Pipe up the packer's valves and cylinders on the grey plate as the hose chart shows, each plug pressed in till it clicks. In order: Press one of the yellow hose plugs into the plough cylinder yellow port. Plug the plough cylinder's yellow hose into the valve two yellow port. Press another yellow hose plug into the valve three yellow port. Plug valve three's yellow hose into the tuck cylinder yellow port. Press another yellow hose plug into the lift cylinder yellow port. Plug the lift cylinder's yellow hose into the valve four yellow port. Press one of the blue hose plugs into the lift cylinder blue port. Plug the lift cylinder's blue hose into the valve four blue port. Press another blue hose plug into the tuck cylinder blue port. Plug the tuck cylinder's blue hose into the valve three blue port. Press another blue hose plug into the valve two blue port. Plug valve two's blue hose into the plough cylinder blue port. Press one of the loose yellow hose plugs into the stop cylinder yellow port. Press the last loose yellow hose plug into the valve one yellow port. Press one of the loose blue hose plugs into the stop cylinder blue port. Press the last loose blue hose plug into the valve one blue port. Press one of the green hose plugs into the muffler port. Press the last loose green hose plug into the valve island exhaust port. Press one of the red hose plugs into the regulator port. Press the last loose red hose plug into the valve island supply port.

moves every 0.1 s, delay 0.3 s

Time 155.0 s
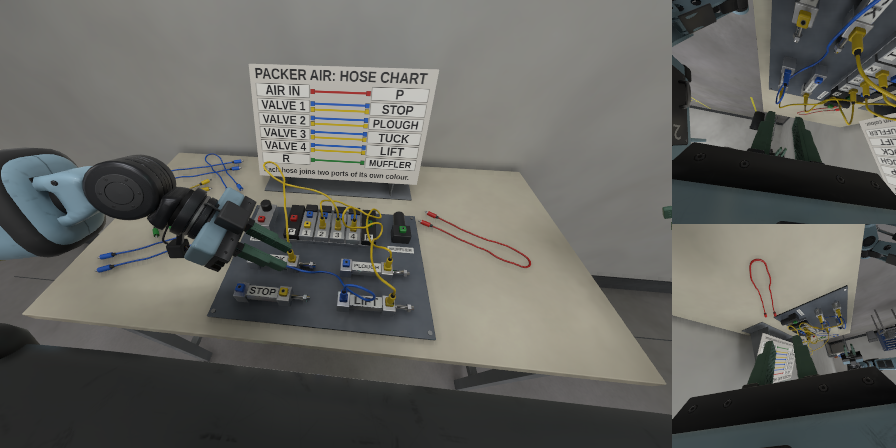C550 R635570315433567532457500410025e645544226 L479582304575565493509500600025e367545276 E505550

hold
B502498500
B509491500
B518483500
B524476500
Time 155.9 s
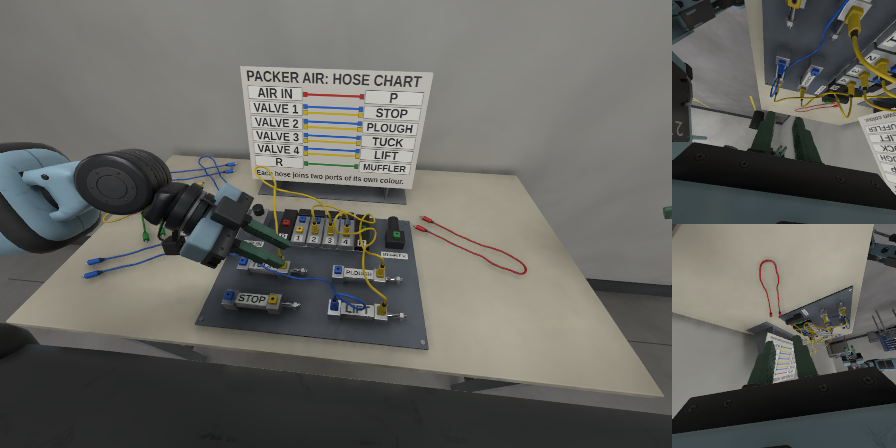C550 R636570315433567532457501410025e645544226 L479580304575565493509500600025e367545276 E505550

R497498498500500500500
hold
hold
hold
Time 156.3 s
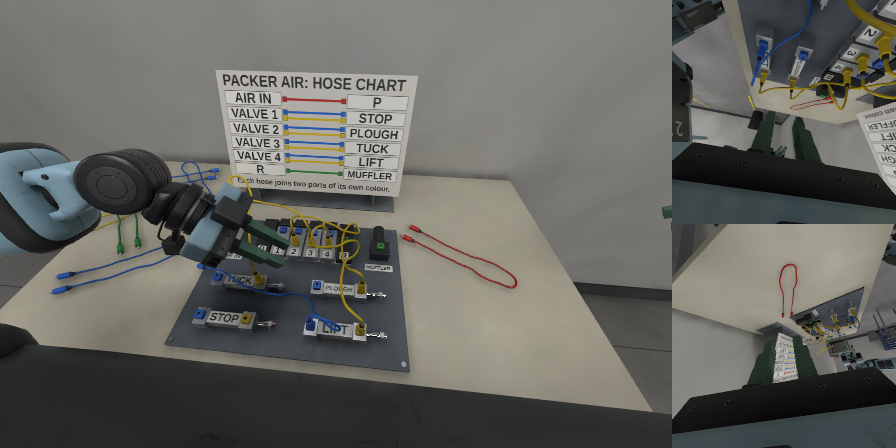C550 R635571315433567531458500409025e644544225 L478580304575566493509500600025e366544274 E505550

hold
hold
hold
L491503503500501503500
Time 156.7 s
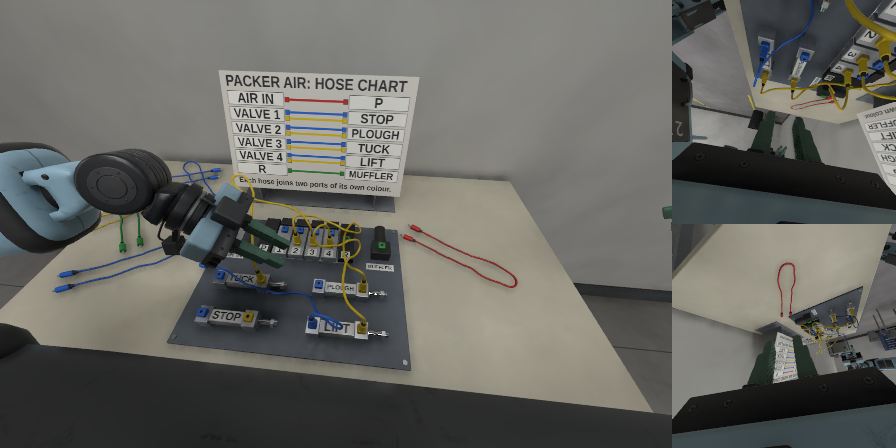C550 R635570315433567532457500410025e645544226 L479580304575565493509500600025e367545275 E505550

L483506506501501506500
L475508508501502510500
L470510510501503513500
L469511511502504516500
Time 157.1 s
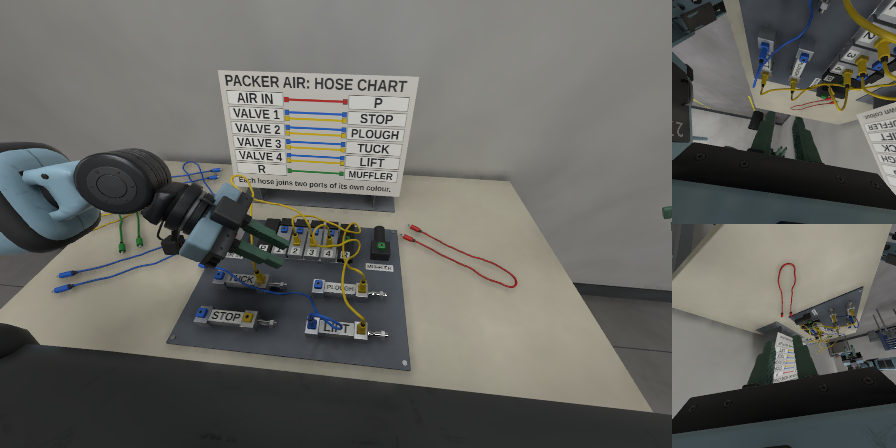C550 R635570315433567532457500410025e645544226 L477581304574567493510500600025e367545275 E505550

L469511510503504518500
L470510510503504518500
L471510510503504518500e502491504
L472510509504504518500
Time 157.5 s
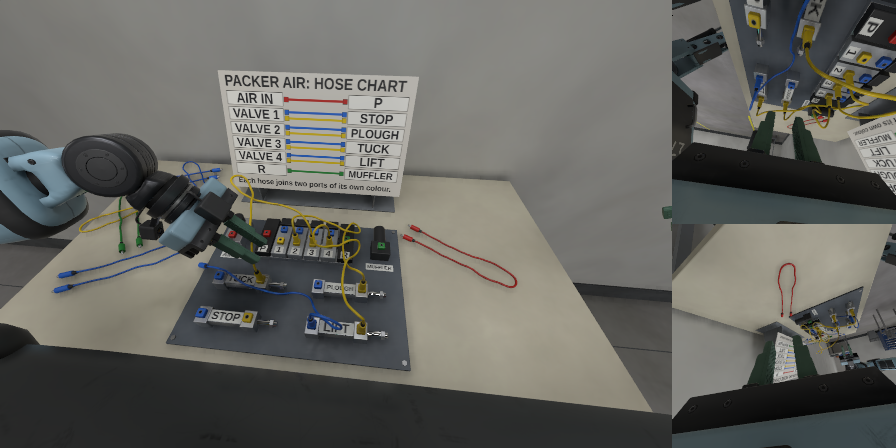C550 R635570315433567532457500410025e645544226 L463585309558581492515500599025e366543274 E505550

L472508510504504518500
L473508510504504518500
L473507509504504518500
L473507509505503518500
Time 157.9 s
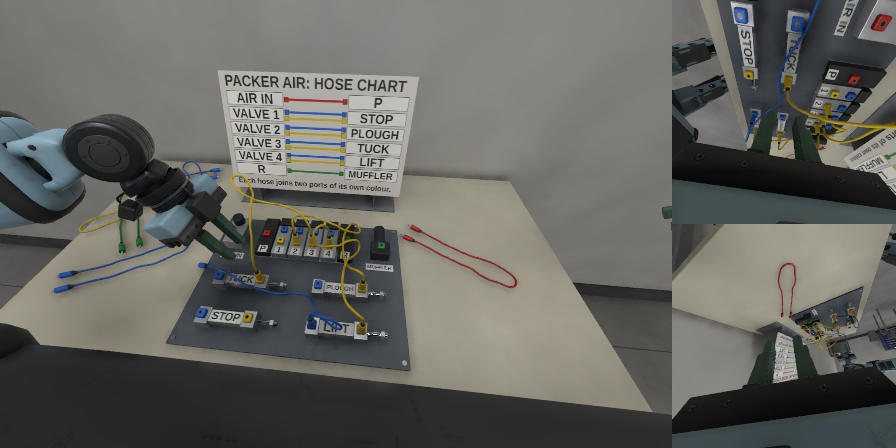C550 R635570315433567532457500410025e645544226 L452589313537593493520499598025e367540275 E505550

L473507510505504518500
L472508509505504518500
L472508509505504518500e503496504
L473510510506504517500e504495504
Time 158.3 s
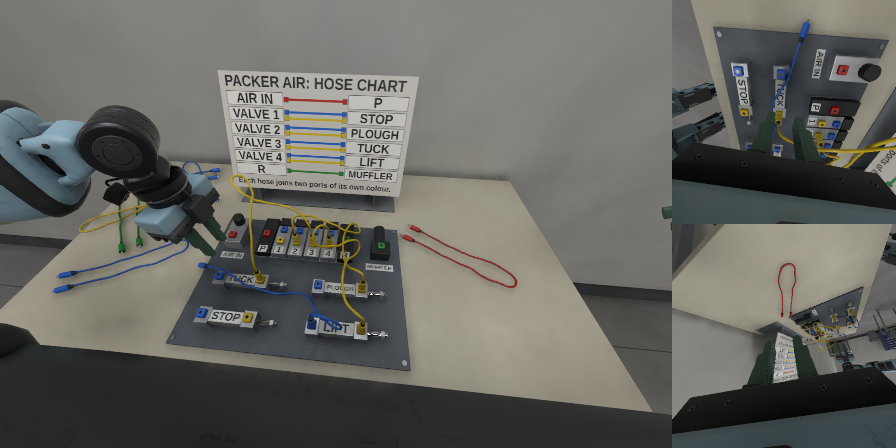C550 R635570315433567532457500410025e645544226 L440592317510599498525499597025e368539277 E505550

L473512511506504517500e503501504
L473516510506504517500e503505504
L474520509506504517500
L480523508506503515500
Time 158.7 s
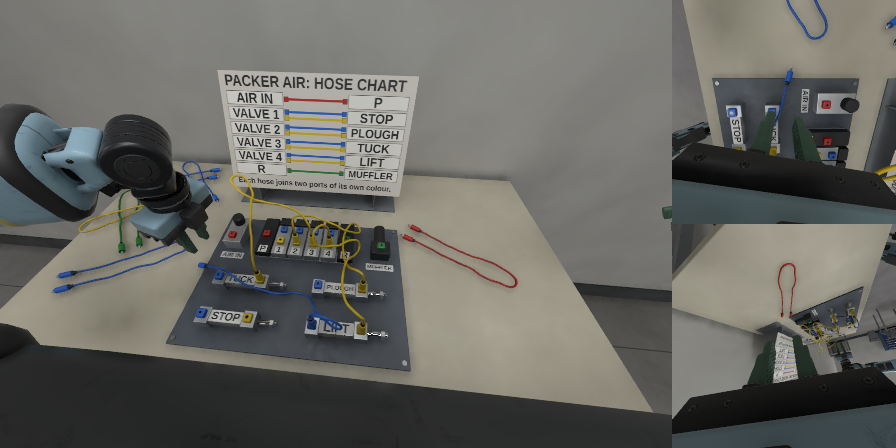C550 R635570315433567532457500410025e645544226 L428596321484599506532500595025e370537279 E505550

L487528505505503513500
L492526503504502509500
L495523502503501505500
L497518501
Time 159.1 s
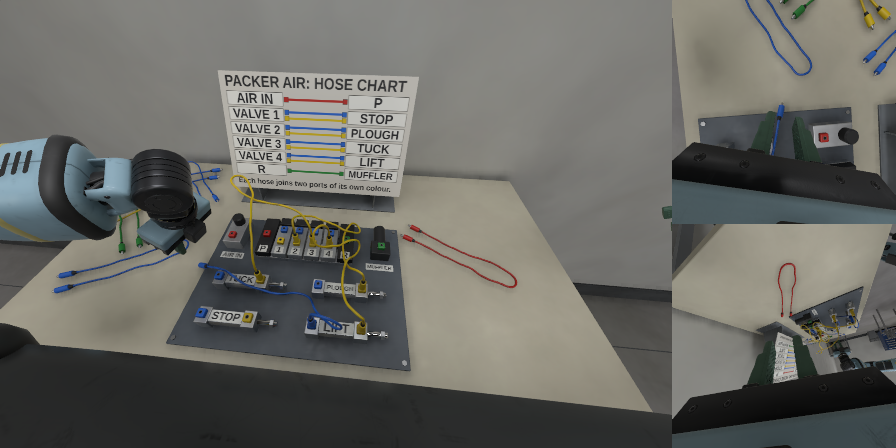C550 R635570315433567532457500410025e645544226 L417605325461591515537500593025e371541281 E505550

L499512500
L500506500500500500500
hold
hold
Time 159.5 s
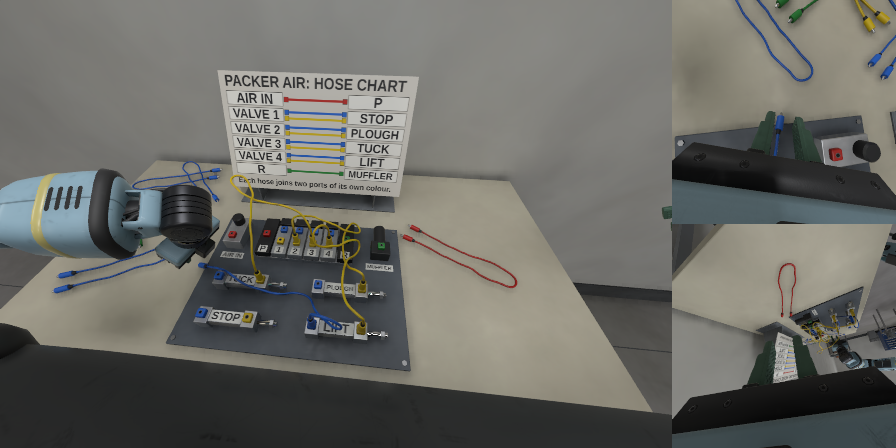C550 R635570315433567532457500410025e645544226 L414615326453586520539500592025e373545284 E505550

hold
L499505500
L498512500
L497521501500499500500e504506504
